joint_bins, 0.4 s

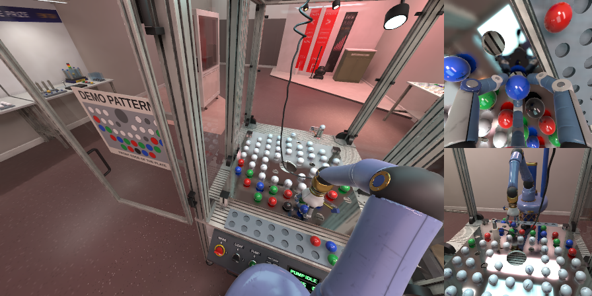R joints 22 36 16 104 -15 41 -117, 516 -72 82, 0 0 -100, -50 87 0, 37, tips 0 -27 146, 23 13 146, -23 13 145. Torso joints 542. Base. Head 20 39. Camera 21 180 778, 73 27 -63, 34 -94 0

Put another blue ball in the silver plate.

127 130 127 128 127 125 129 41 128 128 128 128 128 128 128 128 128 128 128 128 128 128 128
